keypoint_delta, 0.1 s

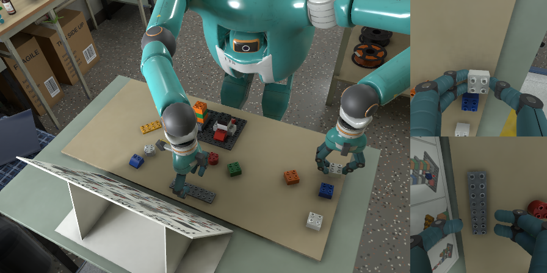R -94 729 491, 0 100 0, 44 0 90, 42, tips 0 -30 129, 12 29 131, -12 29 131. L 280 737 521, 0 100 0, 95 0 -32, 27, tips 0 22 145, 12 -22 146, -12 -22 146. Base. Camera 784, -6 75 66, 100 8 0

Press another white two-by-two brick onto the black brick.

R500500500t500500500i500500500m500500500 L500499500485500504513500495t500490496i500509497m500508497 B500500500
